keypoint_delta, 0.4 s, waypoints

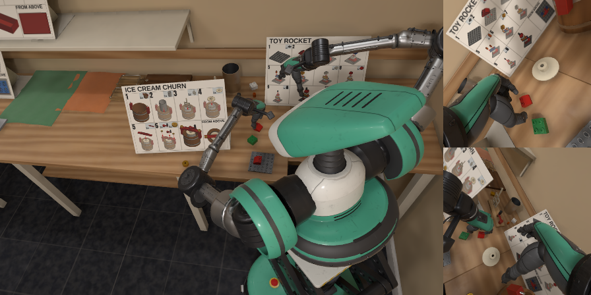R 156 802 868, 0 100 0, -50 0 87, 96, tips 15 -12 123, 21 106 124, 4 106 125, -13 107 122, -28 104 102. L 28 1000 877, -6 100 2, -50 -1 -87, 29, tips 15 -16 124, 15 -77 125, 6 -43 74, -10 -40 66, -22 -38 59. Base. Camera 1076, -10 79 60, 99 12 0

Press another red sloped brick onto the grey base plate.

R500500500 L493515527515501501514500492t499501500i500500500m500500500r500500500l500500500 B500500501
